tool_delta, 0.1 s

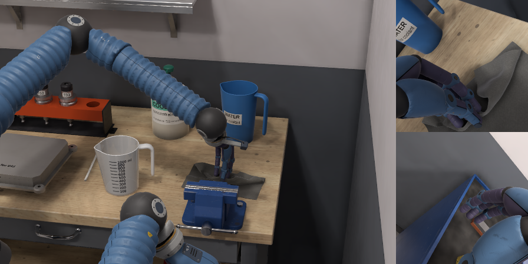R -9 927 1001, 0 100 0, 98 0 -18, 116, tips 15 -27 139, 23 111 142, 6 111 142, -11 111 137. L 67 1056 1687, -2 100 -5, -30 -6 -95, 0, tips 14 -31 144, 23 -44 143, 6 -44 143, -10 -41 138. Camera 1993, -1 47 88, 100 1 0

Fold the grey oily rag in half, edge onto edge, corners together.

R500500500500500500500 L500510515500500500500t501485499i498508496m500504497r500500500
